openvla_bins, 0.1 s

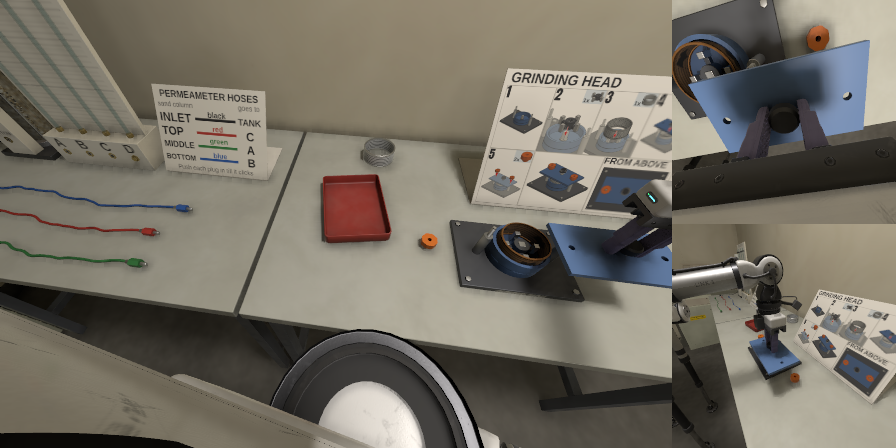R 472 38 419, 0 62 79, 99 12 -9, 31. Base. Camera 490, 0 -62 -78

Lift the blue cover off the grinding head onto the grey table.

144 134 121 128 128 128 0 128 128 128
